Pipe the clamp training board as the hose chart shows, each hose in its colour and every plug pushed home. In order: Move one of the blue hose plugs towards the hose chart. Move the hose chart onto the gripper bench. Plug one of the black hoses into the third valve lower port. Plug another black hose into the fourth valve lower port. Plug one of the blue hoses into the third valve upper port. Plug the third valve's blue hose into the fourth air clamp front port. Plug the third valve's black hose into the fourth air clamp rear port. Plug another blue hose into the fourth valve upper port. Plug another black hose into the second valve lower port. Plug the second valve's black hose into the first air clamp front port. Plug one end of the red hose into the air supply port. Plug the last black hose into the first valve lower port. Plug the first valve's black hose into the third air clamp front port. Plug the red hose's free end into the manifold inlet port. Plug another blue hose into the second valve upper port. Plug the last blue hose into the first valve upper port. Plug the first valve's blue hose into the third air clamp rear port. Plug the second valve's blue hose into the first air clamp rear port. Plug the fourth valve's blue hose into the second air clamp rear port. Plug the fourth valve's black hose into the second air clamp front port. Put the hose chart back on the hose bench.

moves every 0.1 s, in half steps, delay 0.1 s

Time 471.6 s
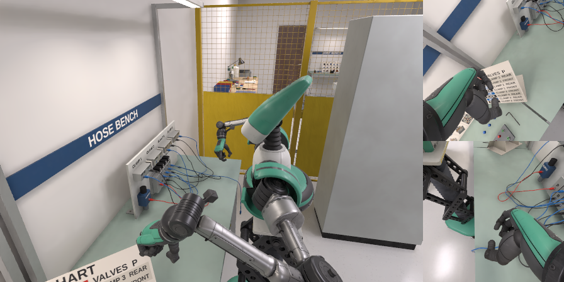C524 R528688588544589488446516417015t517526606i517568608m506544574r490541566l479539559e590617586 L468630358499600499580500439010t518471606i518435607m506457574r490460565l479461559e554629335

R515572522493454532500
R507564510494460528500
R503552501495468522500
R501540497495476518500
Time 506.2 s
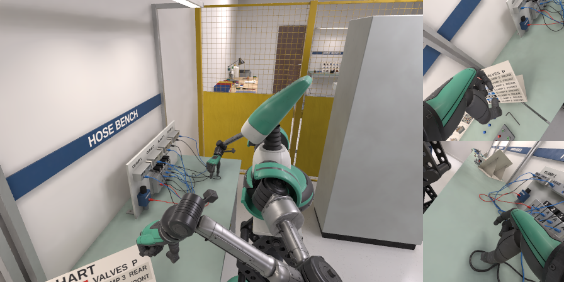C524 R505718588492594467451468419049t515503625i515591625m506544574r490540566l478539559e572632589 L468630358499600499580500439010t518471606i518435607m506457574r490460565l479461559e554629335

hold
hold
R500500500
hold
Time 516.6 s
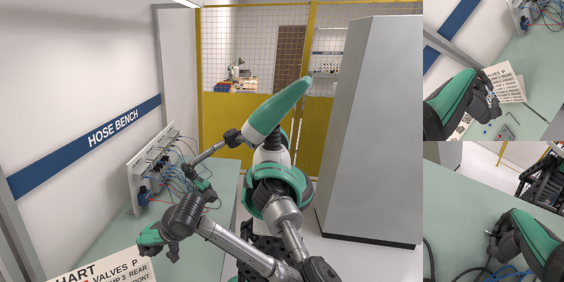C524 R490727557508598519591500459002t517534606i518559608m506543574r490540567l478539560e531644576 L468630358499600499580500439010t518471606i518435607m506457574r490460565l479461559e554630335

Rt502513492i503487491m500500497r500500497l501500497
Rt503519489i504483489m500500497r500500497
Rt502517490i503484490m500500497r500500497l501500497
Rt502518490i504483490m500500497r500500497
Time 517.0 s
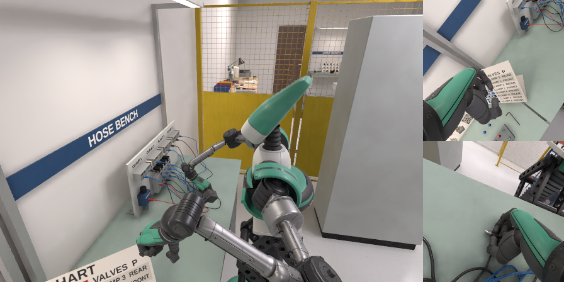C524 R490727557508598519591500459000t518536605i519557606m506543571r490540564l479539557e531644576 L468630358499600499580500439010t518471606i518435607m506457574r490460565l479461559e554630335

Rm500500497r500500497l500500498
R501492502m500500497r500500497l500500498
R501480502m500500497r500500497l500500498
R500462500
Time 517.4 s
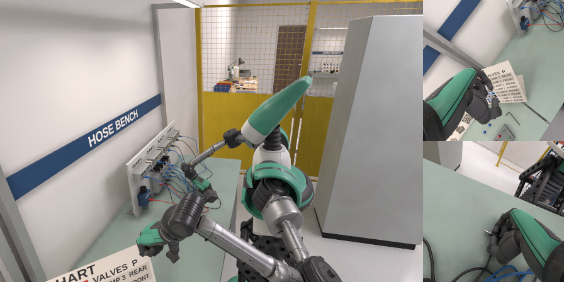C524 R490727557508598519591500459000t518536605i519557607m506543567r490540560l479539554e532643577 L468630358499600499580500439010t518471606i518435607m506457574r490460565l479461559e554630335

R499446498i504482488m500500497r500501498l500501498
R499434498
R500434500
R499456503m500501499r499501499l500501499
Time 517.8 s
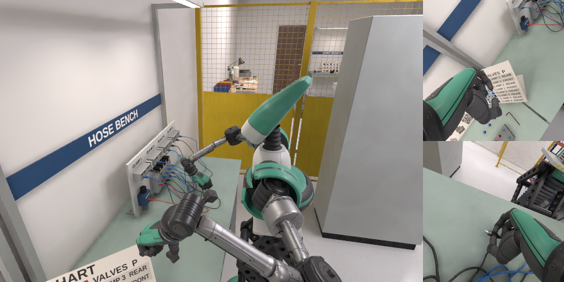C524 R490715557508598519591500459000t518536605i519557607m507543564r490540558l479540552e534638579 L468630358499600499580500439010t518471606i518435607m506457574r490460565l479461559e554630335

R498482501
R500498500
Rm500501499r500501499l500501499
hold
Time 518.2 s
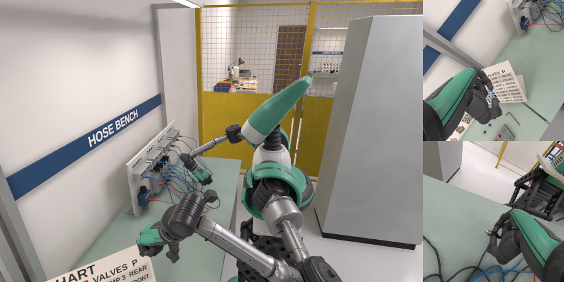C524 R489711557508598519591500459000t518536605i519557607m506545563r490541557l478541551e535638580 L468630358499600499580500439010t518471606i518435607m506457574r490460565l479461559e554630335

hold
R502500499
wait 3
R498492501501502506500
R496480500501504515500
R490466498502506526500
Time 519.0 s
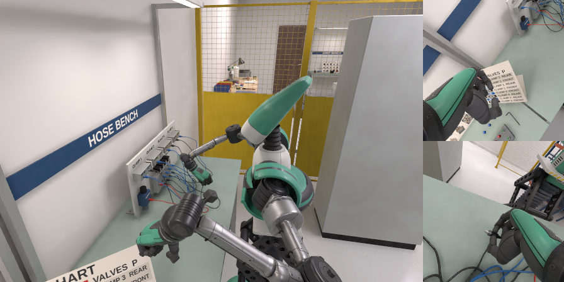C524 R489711557506598519591503459000t518536605i519557607m506545563r490542556l478542551e537637581 L468630358499600499580500439010t518471606i518435607m506457574r490460565l479461559e554630335

R487454495502504535500
R481438498502498541500
R475424499505490547500
R466422499508478543500
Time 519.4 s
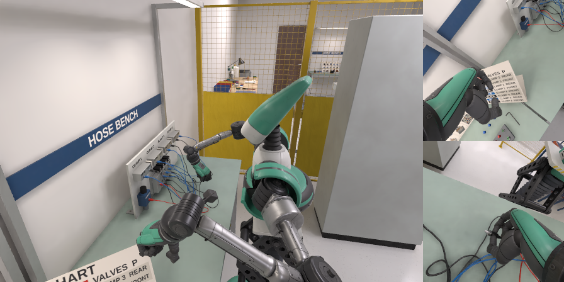C524 R485700557481596521587526458000t518536605i519557607m506545563r490542556l478542551e546631586 L468630358499600499580500439010t518471606i518435607m506457574r490460565l479461559e554630335

R460426500511468537500
R453434501510460530500
R449440500512454525500
R447446501512452521500e490480498
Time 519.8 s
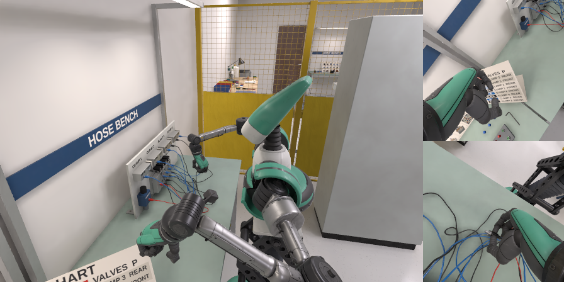C524 R475685556453586519584550482000t518536605i519557607m506545563r490542556l478542551e549627587 L468630358499600499580500439010t518471606i518435607m506457574r490460565l479461559e554630335

R447450501513450518500
R444454503516450514500
R442462504516450510500
R442466504519450506500
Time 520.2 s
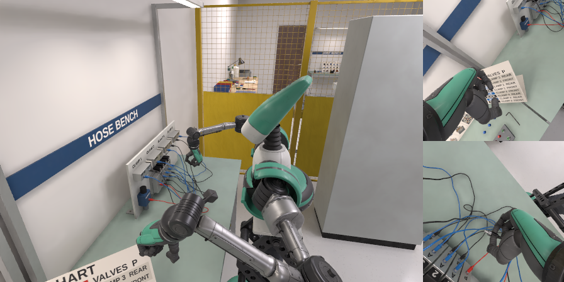C524 R464675556438578507578560517000t518536605i519557607m506545563r490542556l478542551e545624586 L468630358499600499580500439010t518471606i518435607m506457574r490460565l479461559e554629335

R444472503521452506500
R444478503521452503500
R444482503522452500500
R445486505524452499500
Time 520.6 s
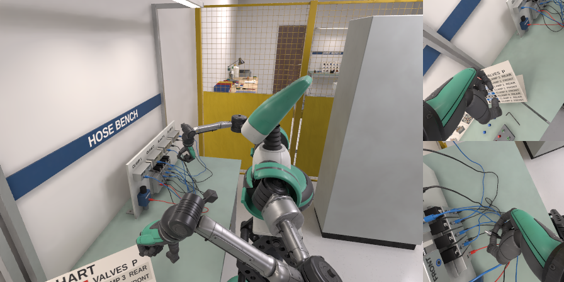C524 R452670557436577496565557550000t518536605i519557607m506545563r490542556l478542551e538623583 L468630358499600499580500439010t518471606i518435607m506457574r490460565l479461559e554629335

R447494506525452497500
R449500509526454494500
R451504509527456491500
R456508510525462492500
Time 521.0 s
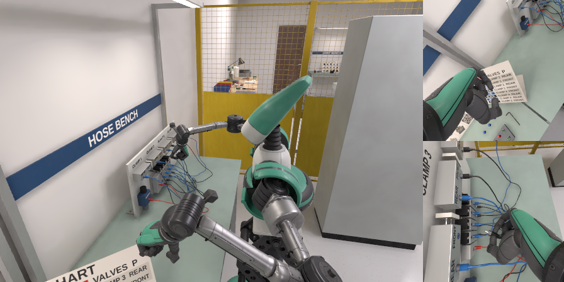C524 R441669558441580489545544578000t518536605i519557607m506545563r490542556l478542551e532622580 L468630358499600499580500439010t518471606i518435607m506457574r490460565l479461559e554629335

R464508509522468491500e478490486
R473508509516476492500
R480504505513482494500
R490502503
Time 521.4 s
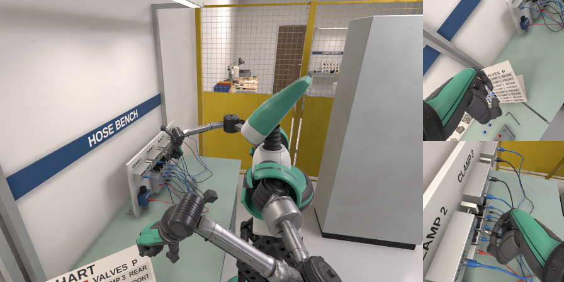C524 R434671559449585488529530591000t518536605i519557607m506545563r490542556l478542551e528621577 L468630358499600499580500439010t518471606i518435607m506457574r490460565l479461559e554630335

hold
R500500500501500502500
hold
hold
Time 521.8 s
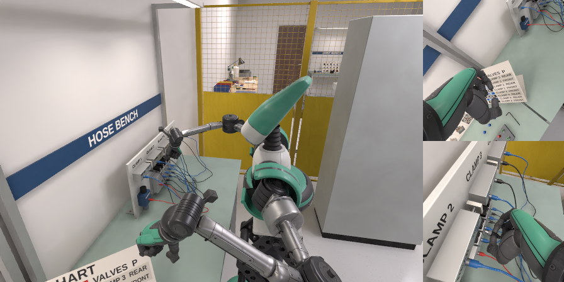C524 R433671560450586489527527592000t518536605i519557607m506545563r490542556l478542551e527621577 L468630358499600499580500439010t518471606i518435607m506457574r490460565l479461559e554630335

R496500502
R492500502
R489500501
R489500501
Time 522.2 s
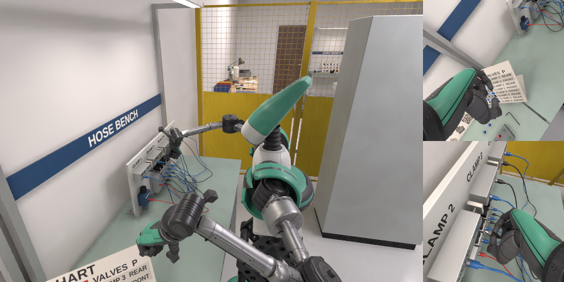C524 R432671560450586489527527592000t518536605i519557607m506545563r490542556l478542551e527621576 L468630358499600499580500439010t518471606i518435607m506457574r490460565l479461559e554630335

R490500503
R492498502
R492498502
R494498501
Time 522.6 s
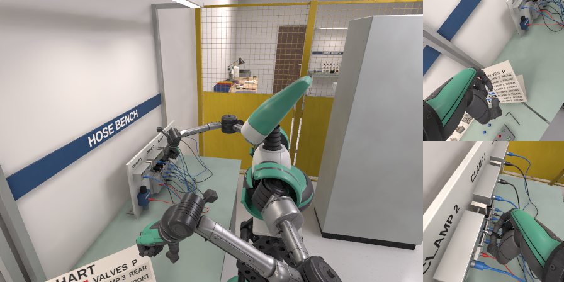C524 R430671560450586489527527592000t518536605i519557607m506545563r490542556l478542551e525621576 L468630358499600499580500439010t518471606i518435607m506457574r490460565l479461559e554630335

R494500501
hold
R496496502
R495492503
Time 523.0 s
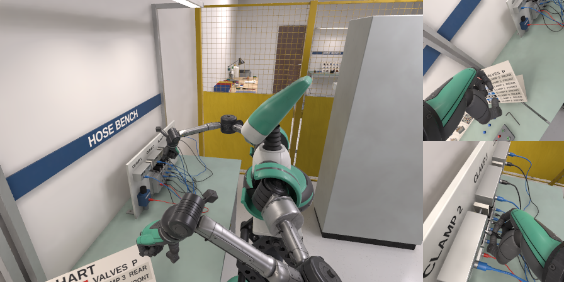C524 R429671560450586489527527592000t518537605i519557607m506545563r490542556l478542551e525621575 L468630358499600499580500439010t518471606i518435607m506457574r490460565l479461559e554630335

R495490504
R497490504
R495488504
R495488504
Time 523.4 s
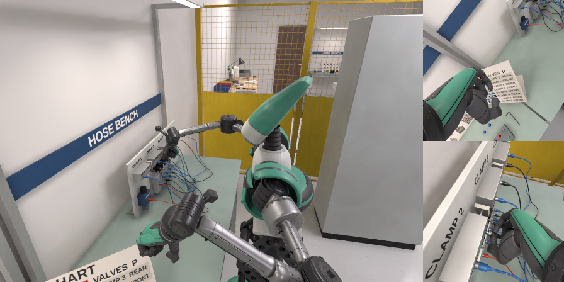C524 R429670561450586489527527592000t517536606i519557607m506545563r490542556l478542551e525621575 L468630358499600499580500439010t518471606i518435607m506457574r490460565l479461559e554630335

hold
R496492502498500501500
hold
hold
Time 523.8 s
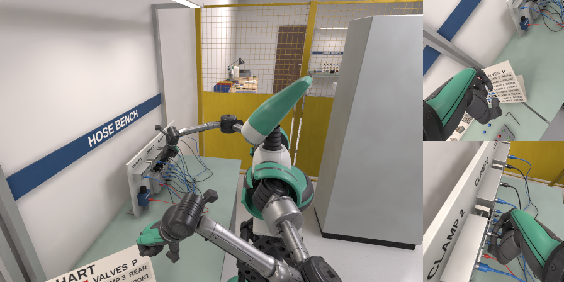C524 R429669561450586489527528592000t516536606i518557608m506545563r490542556l478542551e525620575 L468630358499600499580500439010t518471606i518435607m506457574r490460565l479461559e554630335

R496494502
hold
R495494503
R493492504
R490492503
R488494503
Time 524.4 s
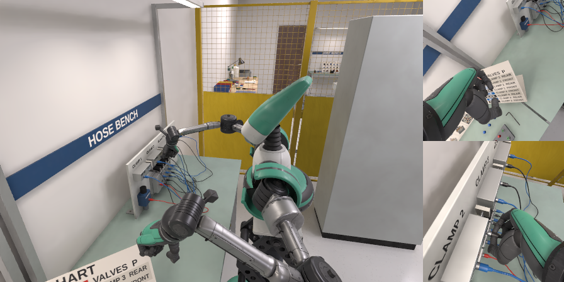C524 R428669561450586488527528592000t516536606i518557608m506545563r490542556l478542551e524620575 L468630358499600499580500439010t518471606i518435607m506457574r490460565l479461559e554630335

R484496503
R482496504
R478496504
R479498503
